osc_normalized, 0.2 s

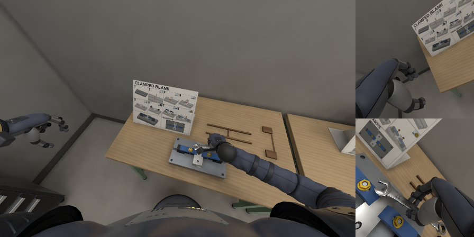R 421 -192 106, 4 -6 -100, 100 -2 4, 13, tips 17 30 125, 24 58 126, 7 57 125, -10 43 56, -22 42 51. L 351 429 364, 0 0 -100, -98 18 0, 49, tips 15 -15 124, 24 -78 125, 6 -79 125, -10 -40 66, -21 -39 60. Base. Camera 124 -1 771, 59 -1 -80, -1 -100 0

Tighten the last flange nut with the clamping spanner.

[0.002, -0.001, 0.002, 0.000, 0.000, 0.000, 0.99, 0.000, 0.000, 0.000, 0.000, 0.000, 0.000, 0.000, 0.000, 0.000, 0.000, 0.000, 0.000, 0.000, 0.000, 0.000, 0.000, 0.000, 0.000, 0.000, 0.000, 0.000, -0.02, 0.000, 0.000, 0.000, 0.000, 0.000, 0.000, 0.000, 0.000, 0.000, 0.000, 0.000, 0.000, 0.000, 0.000, 0.000, 0.000, 0.000, 0.000]
